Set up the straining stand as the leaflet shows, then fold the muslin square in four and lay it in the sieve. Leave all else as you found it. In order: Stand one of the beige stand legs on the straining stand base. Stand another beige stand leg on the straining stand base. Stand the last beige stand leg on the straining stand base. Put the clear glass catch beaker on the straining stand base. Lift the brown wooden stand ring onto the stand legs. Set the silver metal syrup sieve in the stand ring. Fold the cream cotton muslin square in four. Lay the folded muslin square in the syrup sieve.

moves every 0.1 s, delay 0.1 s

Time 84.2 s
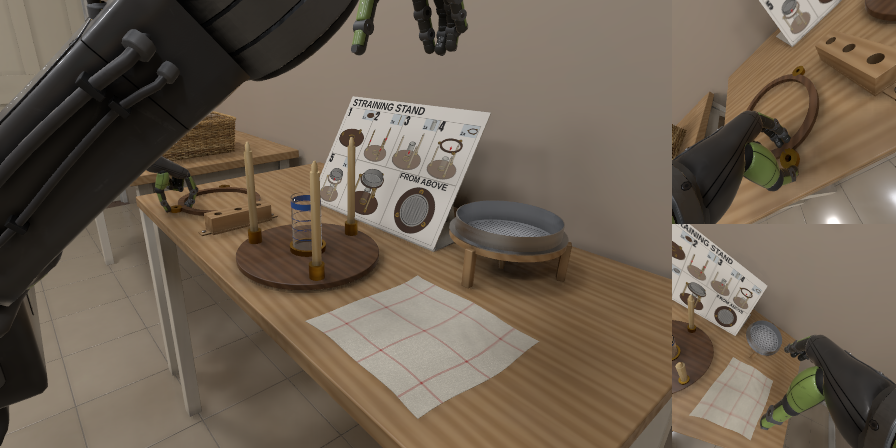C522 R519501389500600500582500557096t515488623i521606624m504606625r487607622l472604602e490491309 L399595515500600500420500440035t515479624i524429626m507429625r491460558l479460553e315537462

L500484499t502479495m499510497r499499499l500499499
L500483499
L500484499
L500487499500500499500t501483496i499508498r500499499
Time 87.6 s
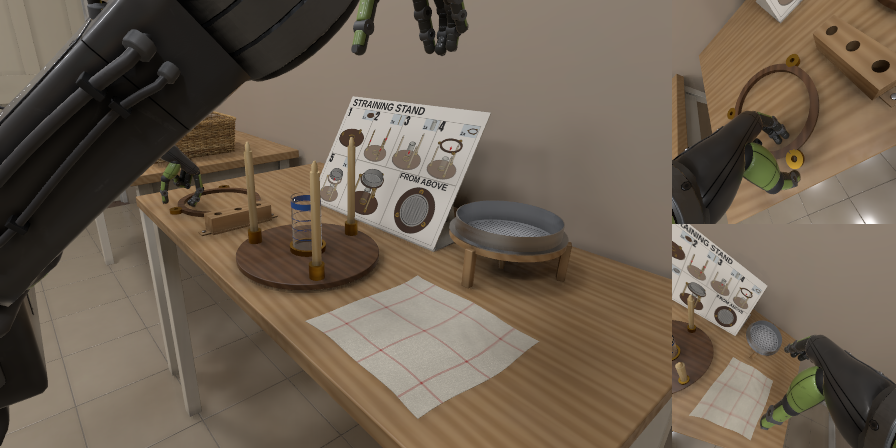C522 R519501389500600500582500557096t515488623i521606624m504606625r487607622l472604602e490491309 L400592515476596482424470442052t515486624i524420625m506420626r490460566l479461560e329543471

L500501499
L500500499
L500500499
L500500499
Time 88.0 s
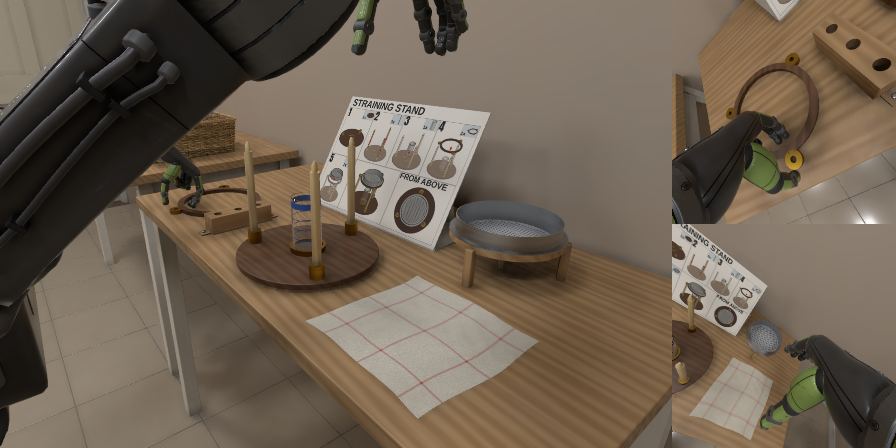C522 R519501389500600500582500557096t515488623i521606624m504606625r487607622l472604602e490491309 L400592515476596482424470442052t515486624i524420625m506420626r490460566l479461560e329543471

L500500498
L500500498
L499500499
L499500499
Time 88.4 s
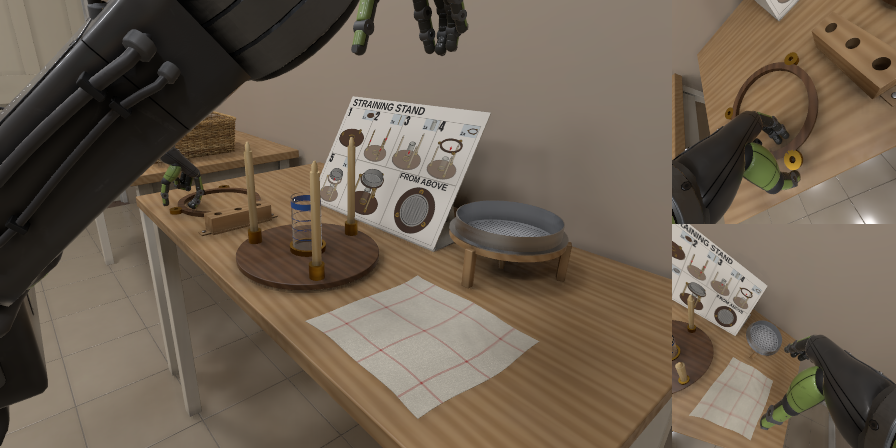C522 R519501389500600500582500557096t515488623i521606624m504606625r487607622l472604602e490491309 L400593515476596482424470442052t515486624i524420625m506420626r490460566l479461560e329543471

L499500499
L500500499
hold
hold
L498499498
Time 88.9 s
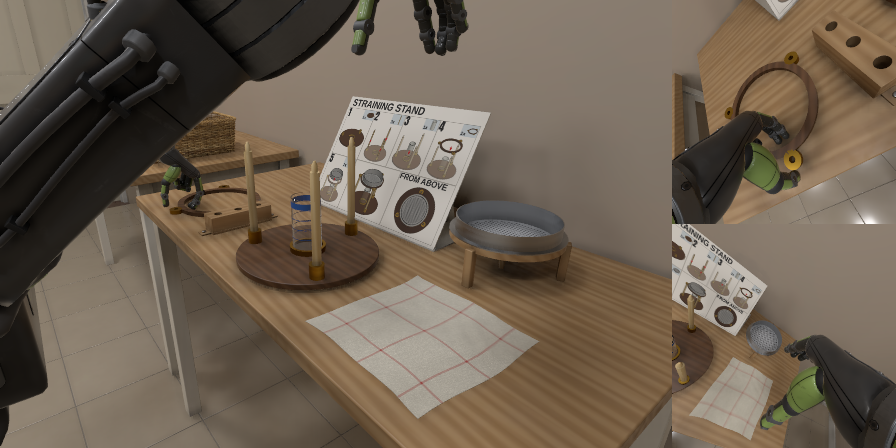C522 R519501389500600500582500557096t515488623i521606624m504606625r487607622l472604602e490491309 L400594515477596482424471441051t515486624i524420625m506420626r490460566l479461560e328543471

L497498497
L496498496
L496498495
L495499494
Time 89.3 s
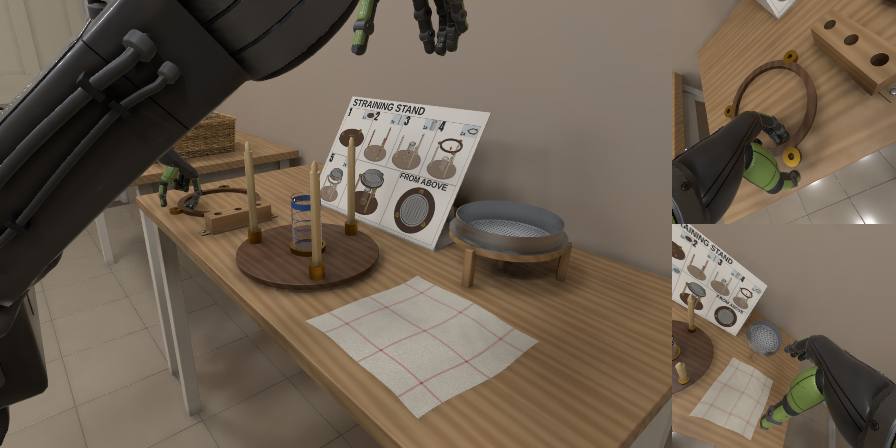C522 R519501389500600500582500557096t515488623i521606624m504606625r487607622l472604602e490491309 L399594515476596482424470441052t515486624i524420625m506420626r490460566l479461560e327542470

L494499494
L492499494
L492499493
L491499492i500501500m501500499
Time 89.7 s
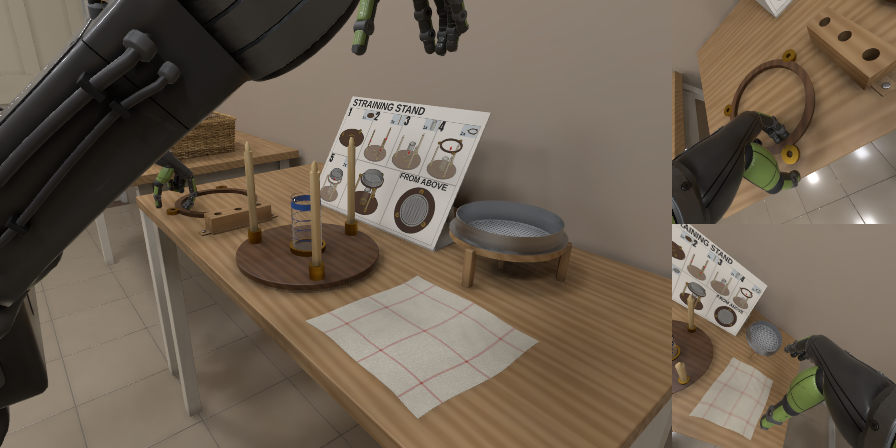C522 R519501389500600500582500557096t515488623i521606624m504606625r487607622l472604602e490491309 L396594512477596482424471441052t515486624i524419625m506419626r490460566l479461560e324541469

L490499491
L489498491
L489498491m500501500
L488498491
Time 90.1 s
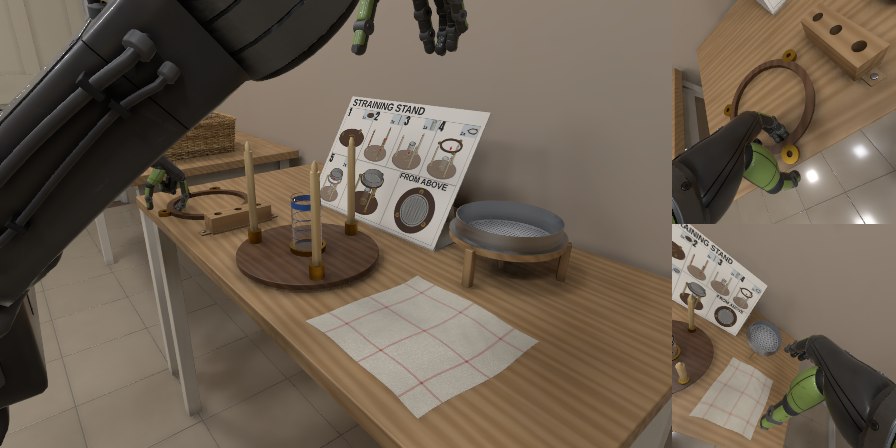C522 R519501389500600500582500557096t515488623i521606624m504606625r487607622l472604602e490491309 L392593509477596482424471441053t515487624i524419625m507419625r490460566l479461560e320539466

L488499490
L489499490m499502500
L490498490i499502500
L490498490
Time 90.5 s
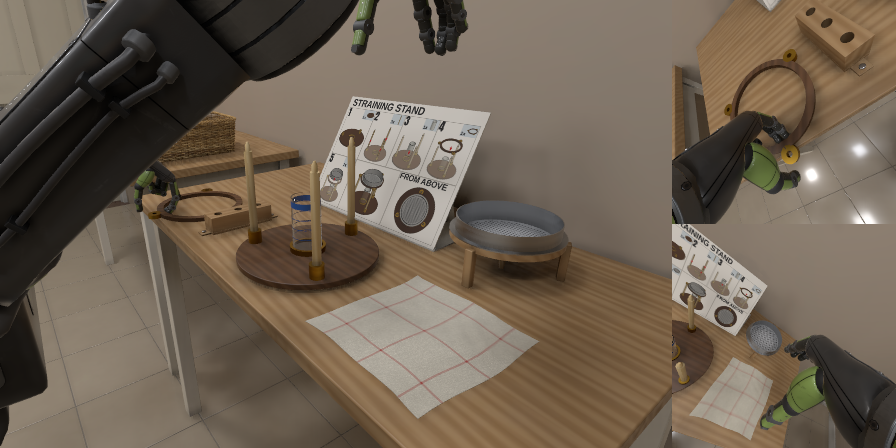C522 R519501389500600500582500557096t515488623i521606624m504606625r487607622l472604602e490491309 L387593505477596482424471442052t515487624i524419625m506419625r490460566l479461560e315536462

L489498490
L489499491
L490499491
L491499492i501501500
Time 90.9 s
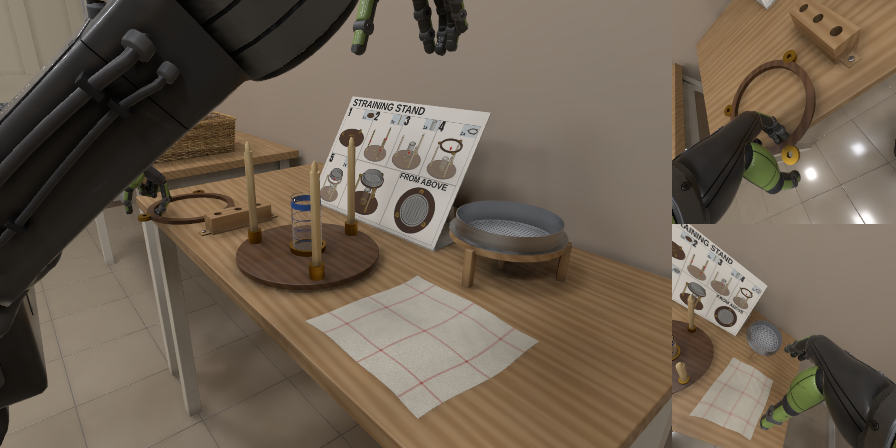C522 R519501389500600500582500557096t515488623i521606624m504606625r487607622l472604602e490491309 L382593502477596482424471441052t515487624i523420625m506420625r490460566l479461560e311533458

L491499492
L493499493
L494499494m501500500
L496499495
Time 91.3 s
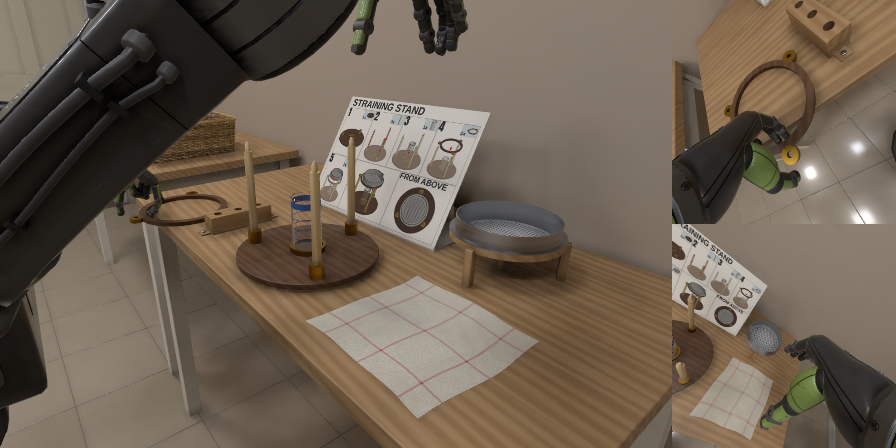C522 R519501389500600500582500557096t515488623i521606624m504606625r487607622l472604602e490491309 L379593499477596482424471441051t515487624i524420625m506420625r490460566l479461560e308531455

L497499497i500500501m501500501
L499499498m500500501
hold
hold
L500499499i499501499m499501499
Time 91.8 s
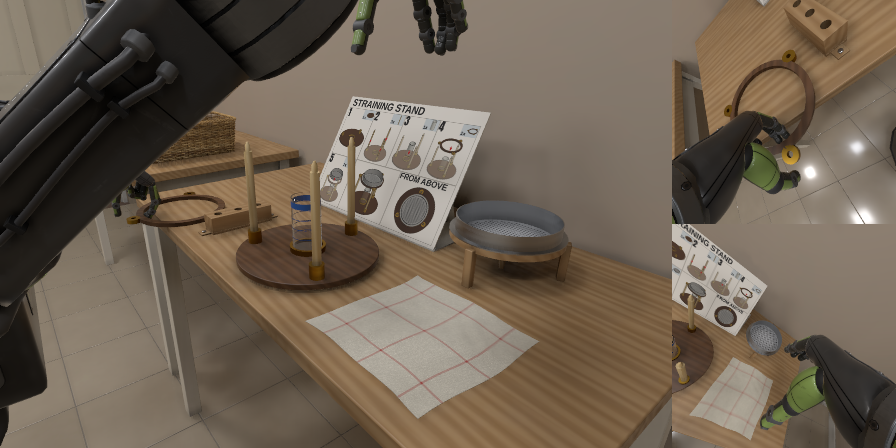C522 R519501389500600500582500557096t515488623i521606624m504606625r487607622l472604602e490491309 L378593498477596482424471442052t515487624i524420626m506420625r490460566l479461560e307530454

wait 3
L500500499m501500500
L500501500
L500502500
L501503500i501500500
L501503500
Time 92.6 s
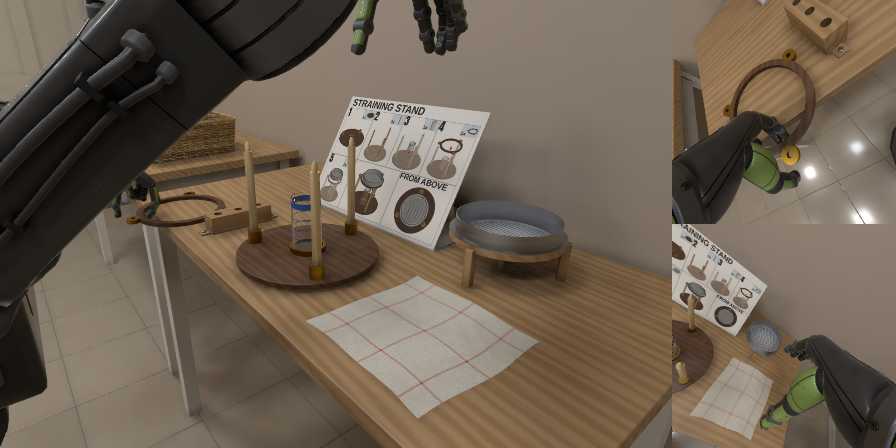C522 R518501389500600500582500557096t515488623i521606624m504606625r487607622l472604602e490491309 L378594498477596482424471442052t515487624i523420625m507420625r490460566l479461560e307530454

L501503500
L500502499
L500501499
hold
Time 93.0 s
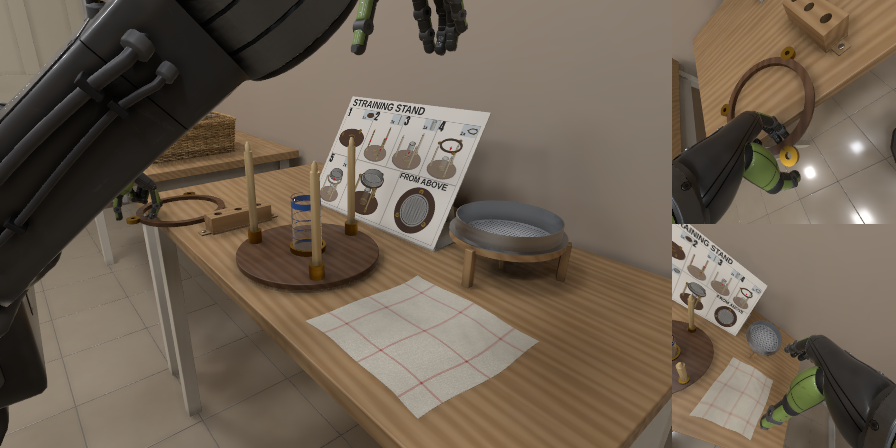C522 R518501389500600500582500557096t515488623i521606624m504606625r487607622l472604602e490491309 L378596498477596482424470442051t515487624i524420625m507420625r490460566l479461560e307530454

Lm499499500
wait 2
L500500499t500488500i500512500m500511500
L499500499
L499500498t500489500i499502500m500505500
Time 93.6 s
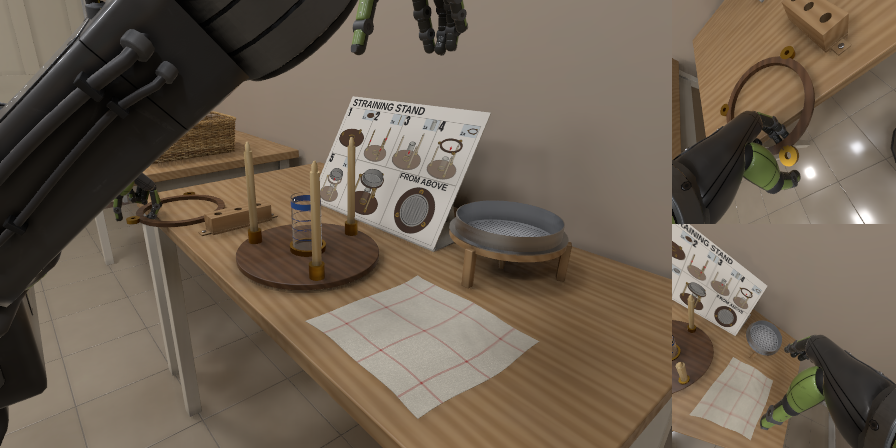C522 R518501389500600500582500557096t515488623i521606624m504606625r487607622l472604602e490491309 L378596498477596482424471442046t515484624i524423626m506422625r490460566l479461560e307530454

Lt500498499i499500499m500499499
Lt501493498i499504499m500502498r500500498l500499498
Lt502488497i499508499m500506498r500500497l501500497
Lt502487497m500507498r500500497l501500497
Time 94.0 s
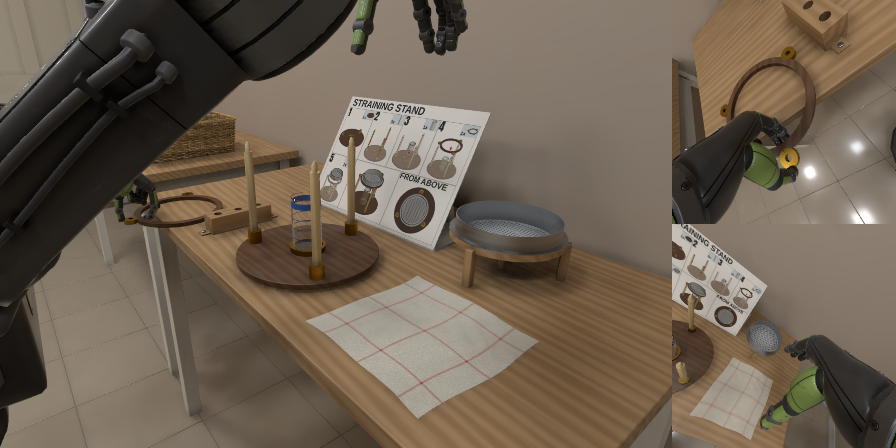C522 R518501389500600500582500557096t515488623i521606624m504606625r487607622l472604602e490491309 L378597498476596482424471441038t515479624i524426625m506426625r490460566l479461559e307530454

Lt502486497i499509498m500508498r500500497l501500497
Lt501487498r500500497
Lt501489498i500507499m500506499r500500497l500500498
Lt501488497i500507499r500500497l500500498
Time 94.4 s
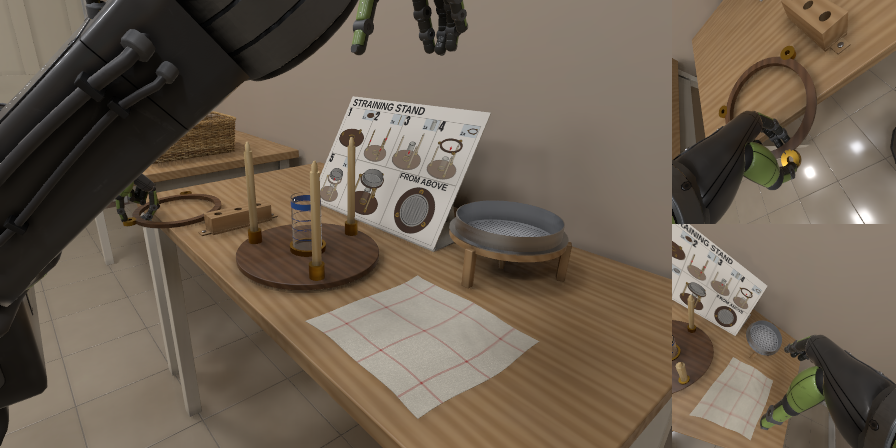C522 R519501389500600500582500557096t515488623i521606624m504606625r487607622l472604602e490491309 L378597498476596482424470442029t515474623i523430625m506430624r490460561l480461555e307530454

Lt501487497i499508499m500506499l500500498
Lm500507499r500499497l500499498
L500498499
Le499504500
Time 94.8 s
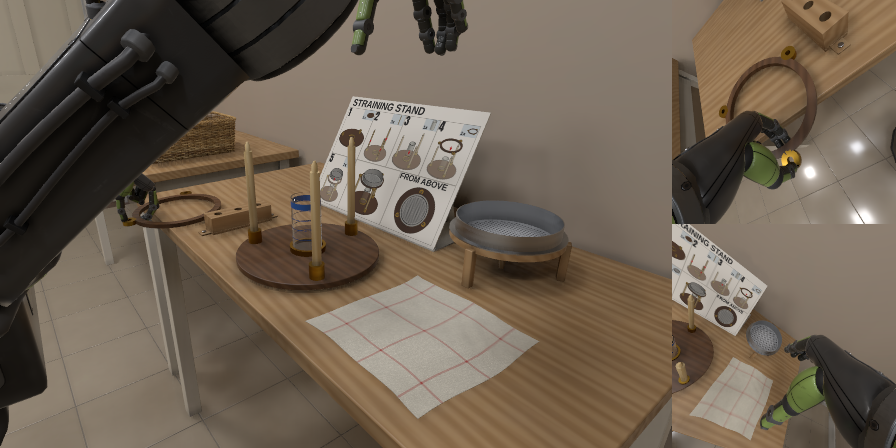C522 R519501389500600500582500557096t515488623i521606624m504606625r487607622l472604602e490491309 L378596498477596482424471441028t515474624i523431625m507431625r490460558l479460553e307530454

L500497499t501485496i500507498m499506498r500499499l500499499
L500495499
L500495499t501484496i500508498m499507498r500499499
L501494500
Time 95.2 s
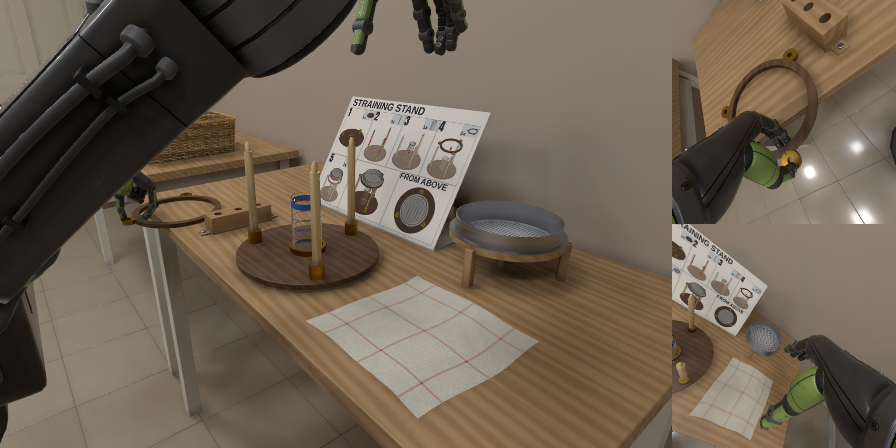C522 R518501389500600500582500557096t515488623i521606624m504606625r487607622l472604602e490491309 L378596498476595482425470442028t515474624i524432625m506432625r490458557l479459551e307531454

L501494500
L501495499
hold
L500498499
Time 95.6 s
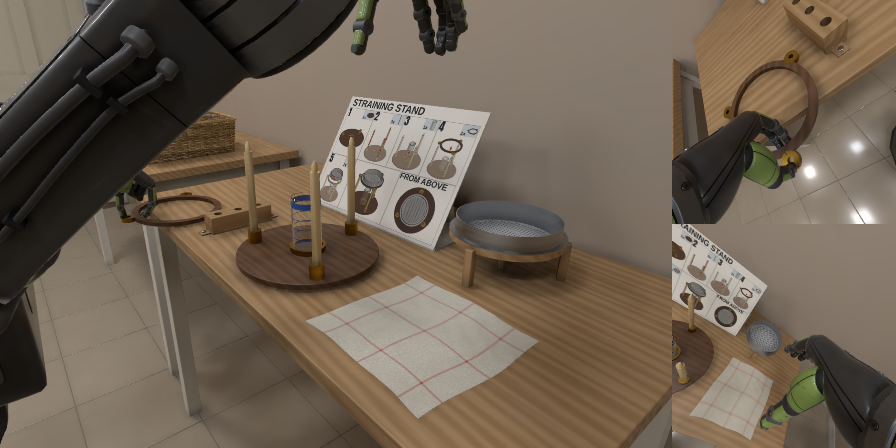C522 R518501389500600500582500557096t515488623i521606624m504606625r487607622l472604602e490491309 L378594498476595482425470442028t515474624i524432625m506432625r490458556l479459551e307531454

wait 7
L500497499
L501497499501500499500t502484496i498508499m500508497r499499499l500499500
L501496499
L500494498501500498500
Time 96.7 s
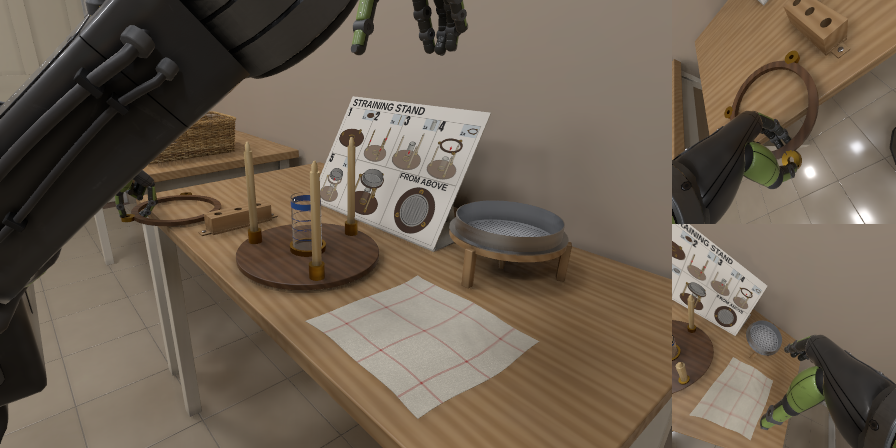C522 R519501389500600500582500557096t515488623i521606624m504606625r487607622l472604602e490491309 L378594498477596482424471441028t515474624i524432625m506432625r490458556l479459551e306531453

L500493498502500498500
L500494499502500498500
L500494499501500498500
L500494499501500498500
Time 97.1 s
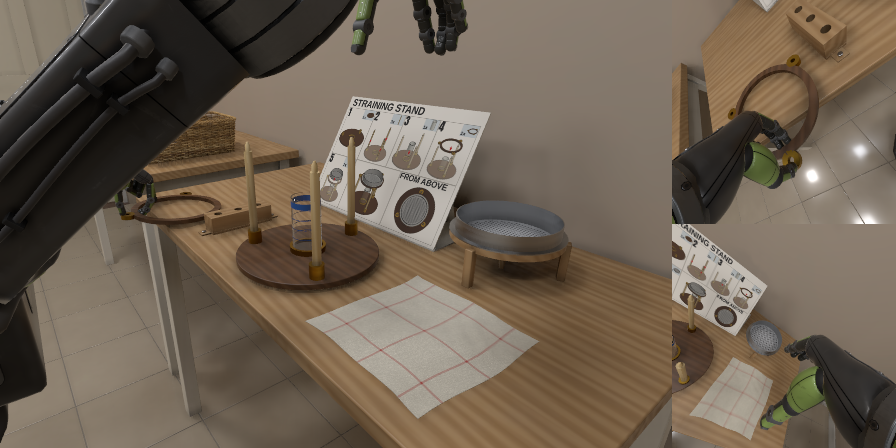C522 R518501389500600500582500557096t515488623i521606624m504606625r487607622l472604602e490491309 L378592498479597484424474441027t515474624i523432626m506432625r489457556l478458551e305530452

L500494499502500498500
L500495499
L500496499501500499500
L500497499501500499500
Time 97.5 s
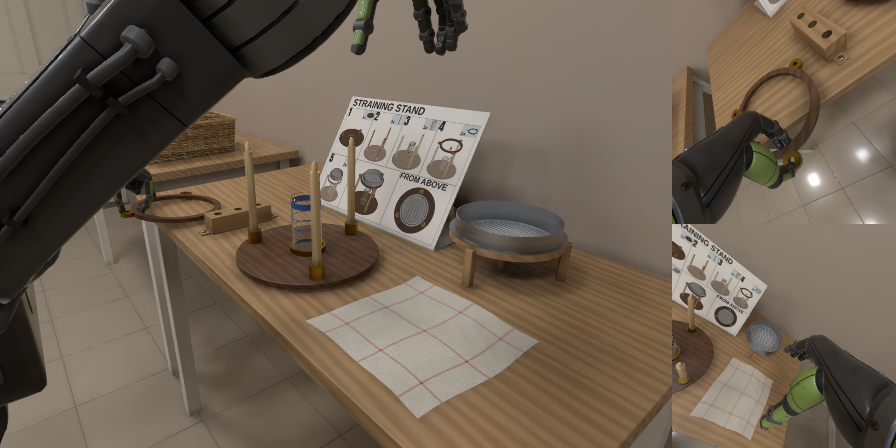C522 R518501389500600500582500557096t515488623i521606624m504606625r487607622l472604602e490491309 L378590498481597486423477440027t515474624i523432626m506432625r489457556l478458551e304530451

hold
L500498500
hold
hold
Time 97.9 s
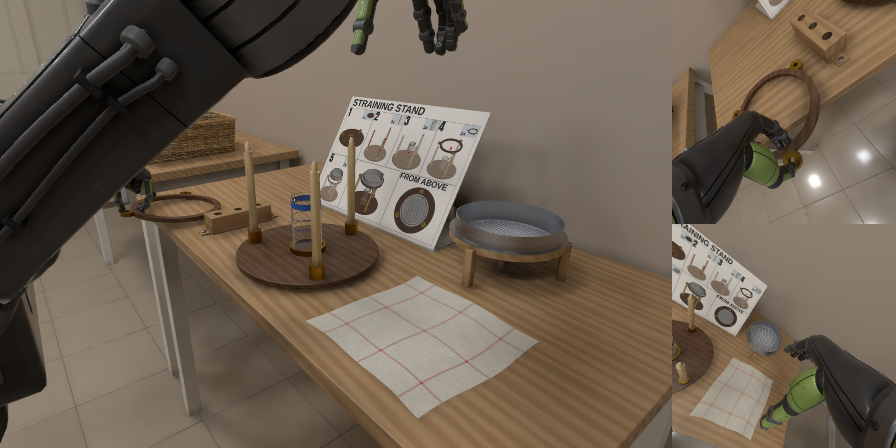C522 R518501389500600500582500557096t515488623i521606624m504606625r487607622l472604602e490491309 L378590498482597486423477440027t515474624i523432626m506432625r489457556l478458551e304530450

L501498499
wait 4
L500499499
L500500499500500499500
L500502500
L500503500501500499500
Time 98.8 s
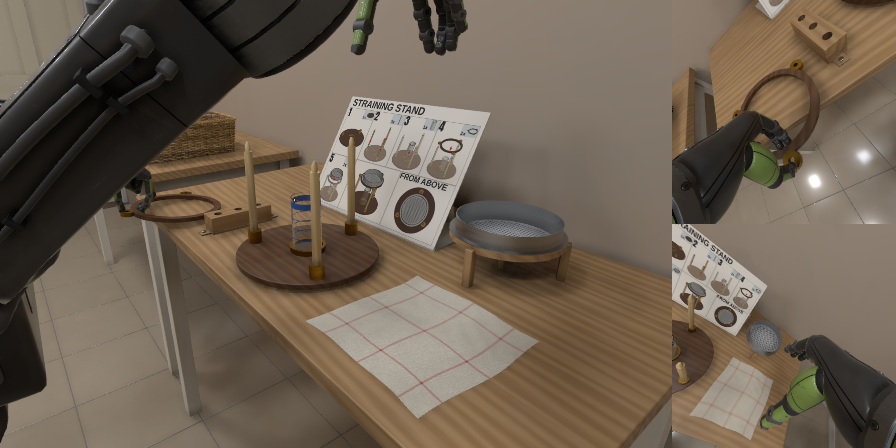C522 R518501389500600500582500557096t515488623i521606624m504606625r487607622l472604602e490491309 L378590498482597486423478440027t515474624i523432626m506432625r489457556l478458551e304530450

L500504499
L500505499501500499500
L500505499501500499500
L500504499501500499500
